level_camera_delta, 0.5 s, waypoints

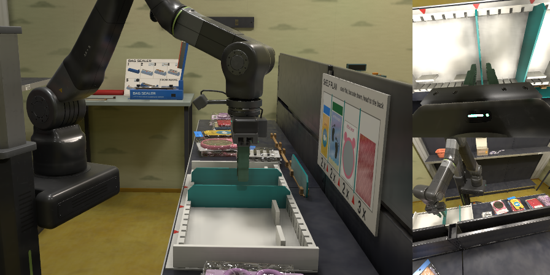R 75 268 882, 0 100 0, 1 0 100, 22. Base. Camera 342, 0 22 98, 100 0 0

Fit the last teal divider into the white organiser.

R526484537498444499500 B500500500
